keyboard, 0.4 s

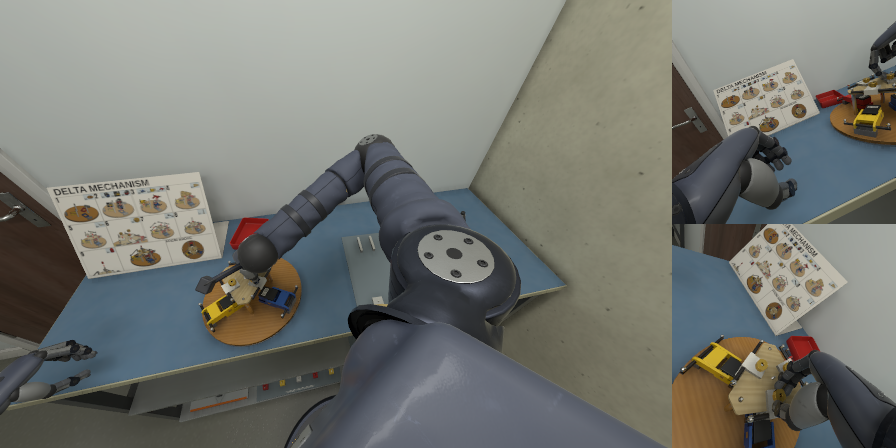R -224 534 320, 0 100 -1, -65 1 76, 12, tips 15 33 124, 24 61 125, 7 60 125, -10 42 56, -22 42 51. L -545 560 120, 27 88 38, 19 34 -92, 20, tips 15 -30 124, 21 -64 126, 4 -64 125, -12 -65 122, -27 -67 110. Base. Head -55 46. Camera 661, 0 72 70, 100 0 0

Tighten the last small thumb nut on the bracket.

R> s1 e43 x12 L> x1
